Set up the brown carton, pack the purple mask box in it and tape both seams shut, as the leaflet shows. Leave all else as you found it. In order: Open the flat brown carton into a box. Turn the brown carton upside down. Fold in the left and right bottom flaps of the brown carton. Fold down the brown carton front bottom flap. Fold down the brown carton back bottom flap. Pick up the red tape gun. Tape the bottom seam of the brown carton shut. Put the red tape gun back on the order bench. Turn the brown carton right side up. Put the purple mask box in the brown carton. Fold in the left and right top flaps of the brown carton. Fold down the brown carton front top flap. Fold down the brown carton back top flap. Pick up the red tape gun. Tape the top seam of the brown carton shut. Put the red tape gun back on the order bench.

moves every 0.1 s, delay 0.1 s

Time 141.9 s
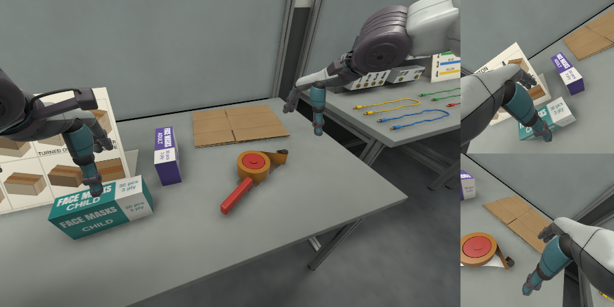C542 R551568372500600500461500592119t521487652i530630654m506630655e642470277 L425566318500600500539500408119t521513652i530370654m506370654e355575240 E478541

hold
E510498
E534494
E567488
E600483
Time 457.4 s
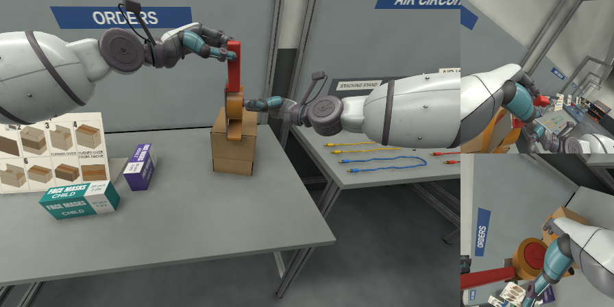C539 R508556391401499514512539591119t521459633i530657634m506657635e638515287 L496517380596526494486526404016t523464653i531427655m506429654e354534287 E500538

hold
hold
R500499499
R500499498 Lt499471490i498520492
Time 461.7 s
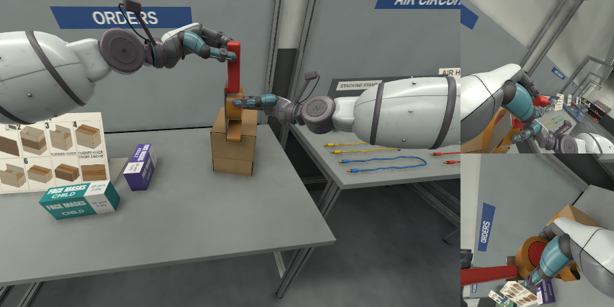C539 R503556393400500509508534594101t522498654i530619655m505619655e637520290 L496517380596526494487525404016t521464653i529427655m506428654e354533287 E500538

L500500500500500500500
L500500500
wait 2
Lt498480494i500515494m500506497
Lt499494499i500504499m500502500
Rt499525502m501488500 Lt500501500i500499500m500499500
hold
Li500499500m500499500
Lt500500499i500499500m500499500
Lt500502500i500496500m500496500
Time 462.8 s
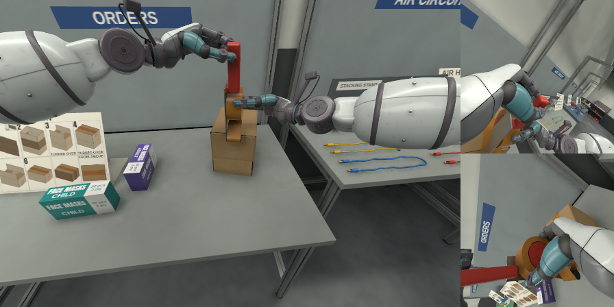C539 R503556393400500509508535593101t521498654i530619655m506619655e637520290 L496517380596526494487525404020t522467653i529425655m506427654e354533287 E500538

Lt500505500i500491500m500491500
Lt500509500i500489500m500487500
Rt502524503i499482502 Lt500512500i501488500m500486500
Lt500511500i501489500m500487500
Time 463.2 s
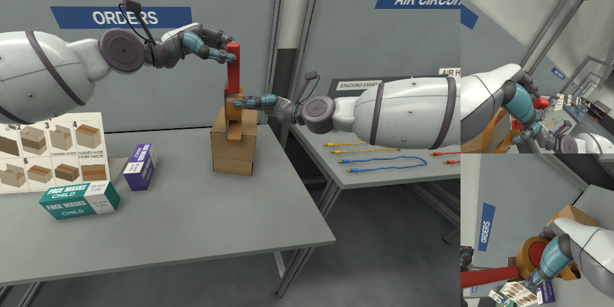C539 R503556393400500509508534594101t519498654i530619655m506619655e637520290 L496517381596526494487526404034t521472653i529417655m506419654e354533287 E500538

Lt500509500i501489500m500488500
Rt504526503 Lt500508500i500489500m500489500
Lt500504500m500493500
hold
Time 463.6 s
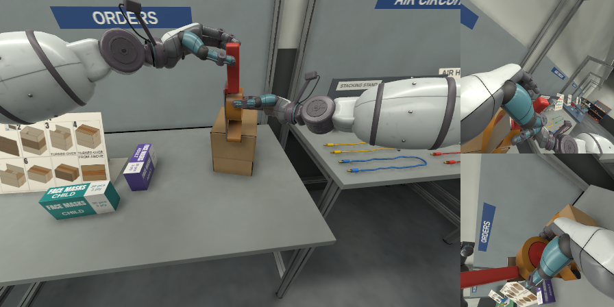C539 R503556393400500509508534594102t519496654i529619655m506619655e637521290 L496517381596526494487525404061t521484653i530403655m506403654e354533288 E500538

Lt500499500
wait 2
Rt504526503 L499499499
L497498499
L494497499501500500500
L489497500
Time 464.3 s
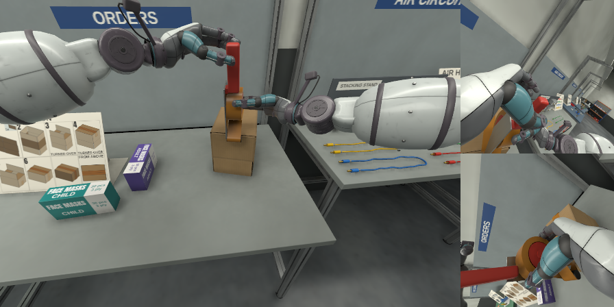C539 R503556393400500509508534594102t520496654i529619655m506619655e637521290 L495517380596526494487525404065t521485653i530399655m506399654e354534287 E500538

L483495501
L477493501
L475495503500500501500t500502500i500498500m500498500
L478502510500499505500t500505500i500494500m500494500
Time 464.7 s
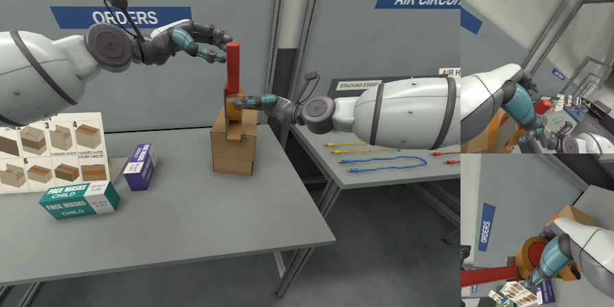C539 R503556393400500509508534594102t521496654i529619655m506619655e637521290 L489515381596527494487526404065t521485653i530399655m506399654e351537284 E500538

L482511519499498509500t500509500i500491500m500491500
L487518525499498512500t500511500i500490500m500489500e505488506
R501500499501500500500 L490522528498497514500i500493500m500493500
R500499497503500500500 L491523529498497516500
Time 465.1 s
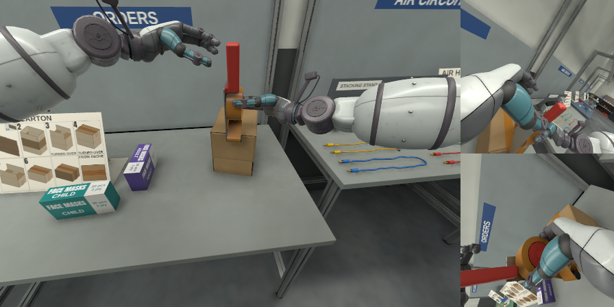C539 R503556393400500509508534594102t521496654i529619655m506619655e637521290 L481519388593537495486524404082t521493653i530391655m506390654e351537284 E500538

R499498495504501500500 L491523529498497516500
R498499494505501500500t504526503 L491524529499496516500
R498499493506501499500 L492525528499496516500t500502500i500497500m500497500
R499499492508501499500 L496527525499497514500t500505500i500495500m500494500e514487513
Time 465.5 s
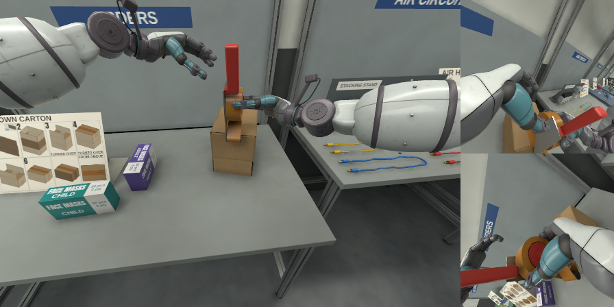C539 R503556391400500510509530595102t521496654i529619655m505619655e637521290 L477529399584554497485518403090t521498653i530387655m506387654e356532290 E500538

R498498491509502499500 L501530520499497512500i500495500m500495500
R498500491509502499500 L506531516499497511500
R497498491509502499500 L509533514499497510500
R497499491509501499500 L511534513499498510500e515497513
